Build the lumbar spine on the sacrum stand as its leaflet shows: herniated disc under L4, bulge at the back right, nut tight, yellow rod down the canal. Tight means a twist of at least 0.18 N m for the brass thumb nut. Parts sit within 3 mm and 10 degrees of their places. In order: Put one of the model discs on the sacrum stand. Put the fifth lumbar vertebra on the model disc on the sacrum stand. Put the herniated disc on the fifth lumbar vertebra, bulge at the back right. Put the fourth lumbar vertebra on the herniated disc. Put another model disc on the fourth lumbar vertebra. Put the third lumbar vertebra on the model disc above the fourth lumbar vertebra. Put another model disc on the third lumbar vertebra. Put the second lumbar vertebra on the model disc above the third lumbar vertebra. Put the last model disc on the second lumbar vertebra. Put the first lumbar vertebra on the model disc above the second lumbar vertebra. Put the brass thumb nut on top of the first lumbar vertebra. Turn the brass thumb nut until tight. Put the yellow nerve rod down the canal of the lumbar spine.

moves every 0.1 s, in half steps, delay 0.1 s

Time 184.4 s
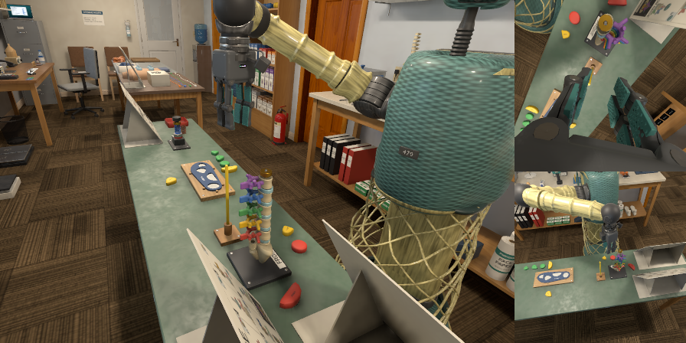C525 R486546418500600499431500427037e495492538

R476524531502420501500
R477530529500422500500
R480538526500422500500
R482548523500422500500
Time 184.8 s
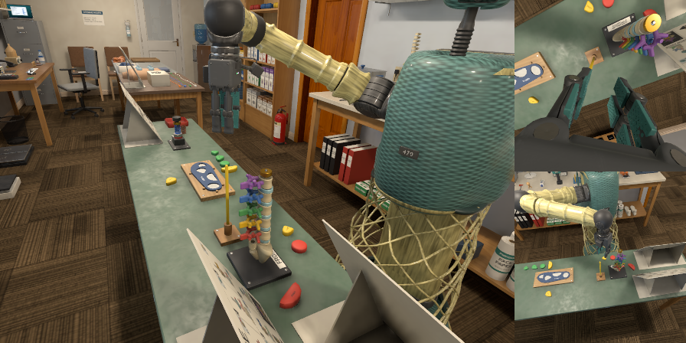C525 R480551424500600500485500401037e492500544

R487558514502430501500e485546515
R493562510500442500500
R497562503500462500500
R499558502500480500500
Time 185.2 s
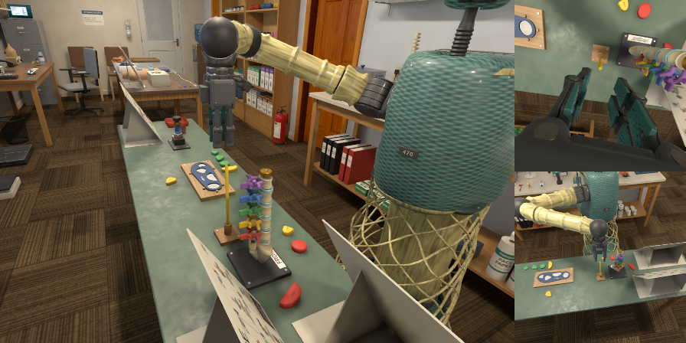C525 R477563428500600500536500407037e489510548

R501544498500490500500
R501526498
R503512499
hold
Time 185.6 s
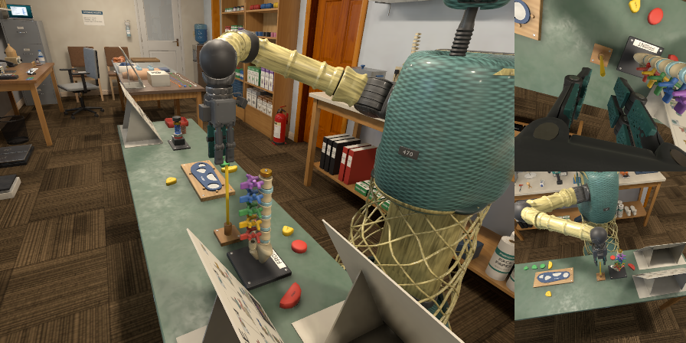C525 R477573428500600500546500411037e487514548

hold
hold
R500512500
R500526500
